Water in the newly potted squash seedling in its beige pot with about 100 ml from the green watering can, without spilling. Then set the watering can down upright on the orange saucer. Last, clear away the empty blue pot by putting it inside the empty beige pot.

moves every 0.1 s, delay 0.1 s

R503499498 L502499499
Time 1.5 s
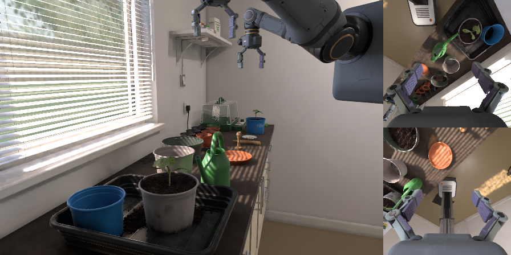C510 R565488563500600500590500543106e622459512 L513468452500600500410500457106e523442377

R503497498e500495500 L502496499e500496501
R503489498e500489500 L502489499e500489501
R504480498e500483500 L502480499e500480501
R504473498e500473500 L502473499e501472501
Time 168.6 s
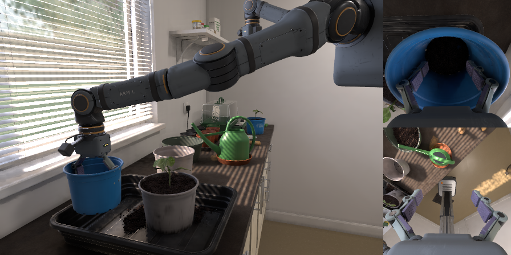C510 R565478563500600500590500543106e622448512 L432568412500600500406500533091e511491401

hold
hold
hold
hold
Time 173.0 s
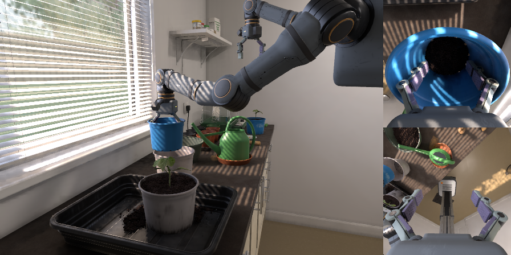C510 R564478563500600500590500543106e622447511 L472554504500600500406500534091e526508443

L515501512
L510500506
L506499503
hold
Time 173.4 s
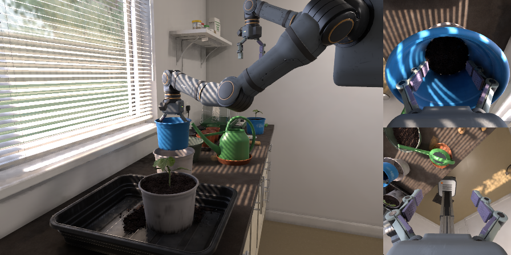C510 R564478563500600500590500543106e622447511 L477555510500600500406500534091e529509447

hold
hold
hold
hold
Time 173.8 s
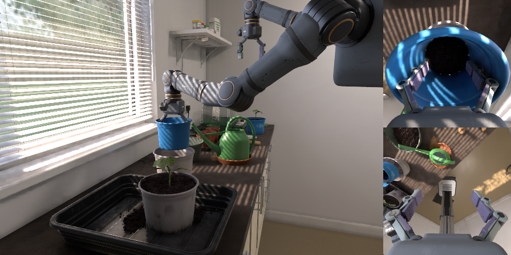C510 R564478563500600500590500543106e622447511 L477555510500600500406500534091e529509447

hold
L502498498
L503498498
hold
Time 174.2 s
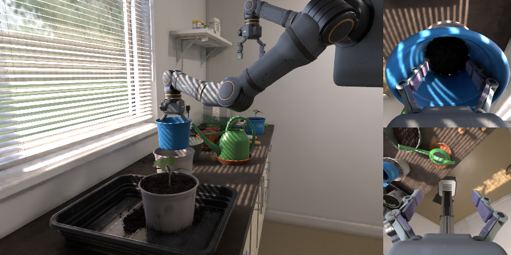C510 R564478563500600500590500543106e622447511 L477555510500600500406500534091e529509447

hold
hold
hold
hold
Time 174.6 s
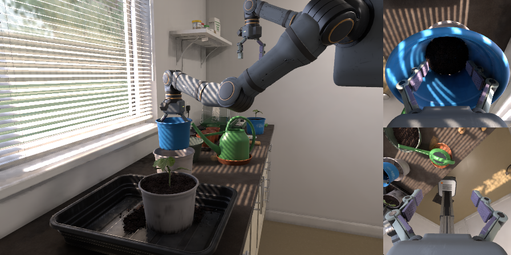C510 R564478563500600500590500543106e622447511 L477555510500600500406500534091e529510447

hold
hold
hold
hold
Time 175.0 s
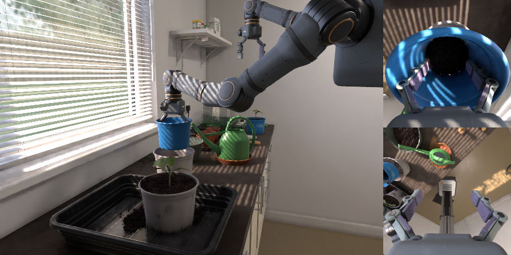C510 R564478563500600500590500543106e622447511 L477555510500600500406500534091e529510447

hold
hold
hold
hold
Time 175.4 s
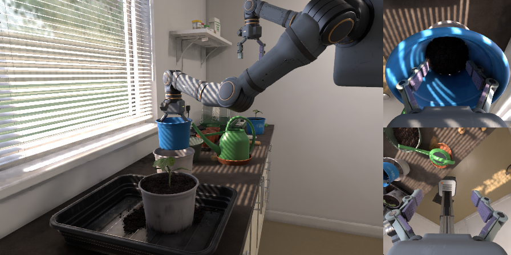C510 R564478563500600500590500543106e622447511 L477555510500600500406500534091e529510447

hold
hold
hold
hold
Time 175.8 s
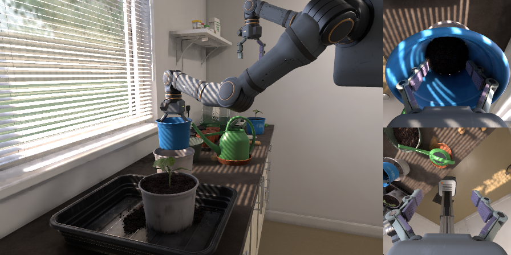C510 R564478563500600500590500543106e622447511 L477555510500600500406500534091e529510447

hold
hold
hold
hold
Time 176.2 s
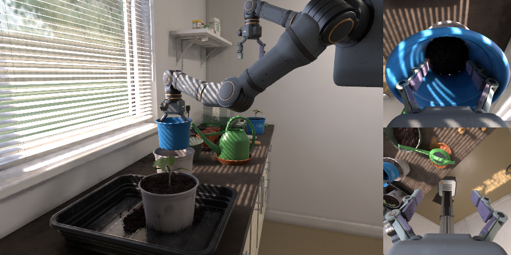C510 R564478563500600500590500543106e622447511 L477555510500600500406500534091e529510447

hold
hold
hold
hold
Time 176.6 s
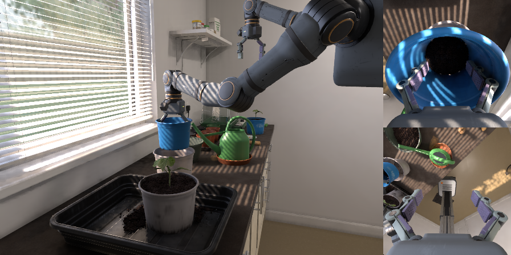C510 R564478563500600500590500543106e622447511 L477555510500600500406500534091e529510447

hold
hold
hold
hold
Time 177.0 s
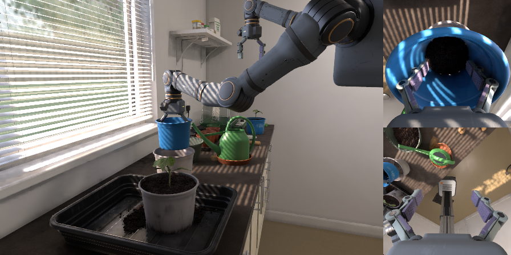C510 R564478563500600500590500543106e622447511 L477555510500600500406500534091e529510447

hold
hold
hold
hold
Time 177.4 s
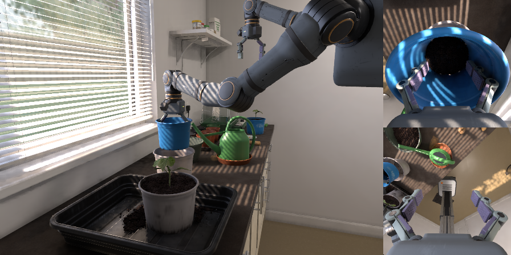C510 R564478563500600500590500543106e622447511 L477555510500600500406500534091e529510447

hold
hold
hold
hold
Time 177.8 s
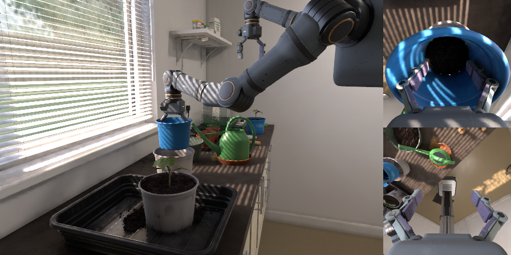C510 R564478563500600500590500543106e622447511 L477555510500600500406500534091e529510447

hold
hold
hold
hold
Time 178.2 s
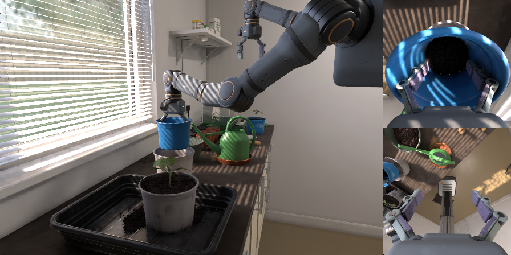C510 R564478563500600500590500543106e622447511 L477555510500600500406500534091e529510447

hold
hold
hold
hold
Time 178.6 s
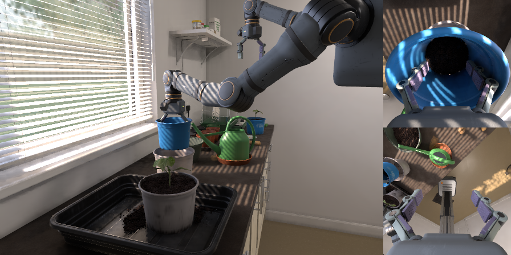C510 R564478563500600500590500543106e622447511 L477555510500600500406500534091e529510447

hold
hold
hold
hold
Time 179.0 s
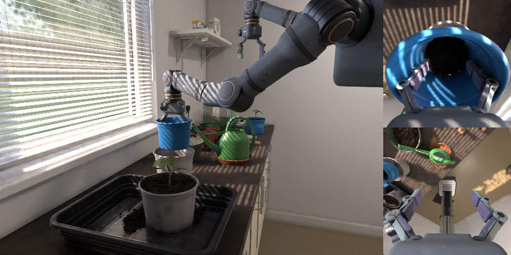C510 R564478563500600500590500543106e622447511 L477555510500600500406500534091e529510447

hold
hold
hold
hold
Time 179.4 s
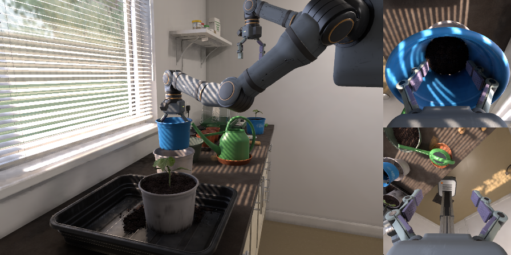C510 R564478563500600500590500543106e622447511 L477555510500600500406500534091e529510447

hold
hold
hold
hold
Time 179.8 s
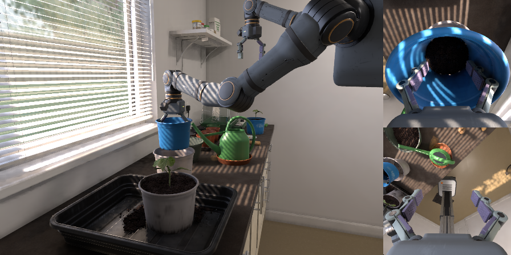C510 R564478563500600500590500543106e622447511 L477555510500600500406500534091e529510447

hold
hold
hold
L502500499
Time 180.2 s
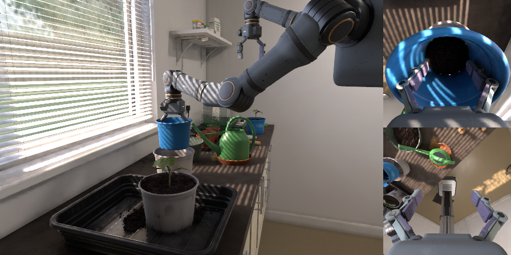C510 R564478563500600500590500543106e622447511 L477555510500600500406500534091e529510447

L502502499
L502506499
L501508499
L501511499
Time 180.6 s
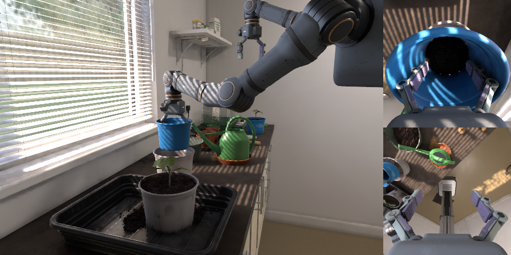C510 R564478563500600500590500543106e622447511 L477556510500600500406500534091e529510447

L500514500501499500500
L501515500
L501516500
L501516499
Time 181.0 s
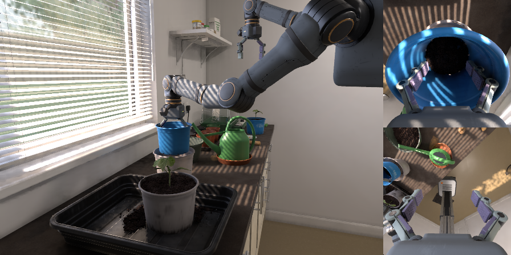C510 R564478563500600500590500543106e622447511 L477561510500600500406500534091e530510447

L501516499
L502516499
L502516500
L502516500
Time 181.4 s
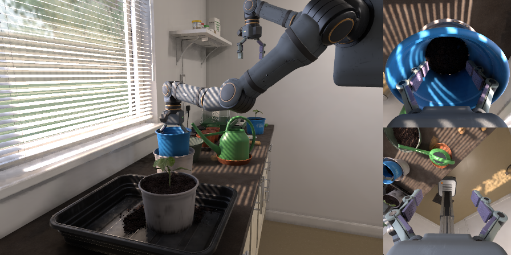C510 R564478563500600500590500543106e622447511 L477566510500600500406500533091e530511447

L501516500
L501516499
L501516499
L502516499
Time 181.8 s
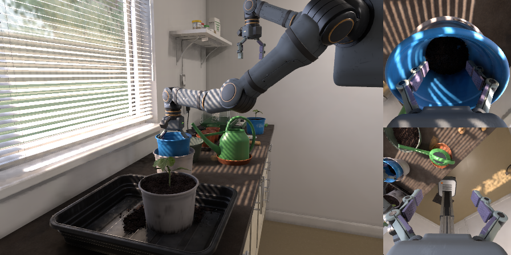C510 R564478563500600500590500543106e622447511 L477572510500600500406500533091e531511449

L502515499
L502515499
L502515499
L503516500
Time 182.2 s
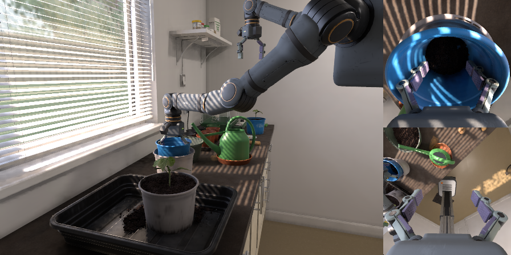C510 R564478563500600500590500543106e622447511 L477578510500600500406500533091e532510450

L503517499
L503517498
L502516497
L502513498
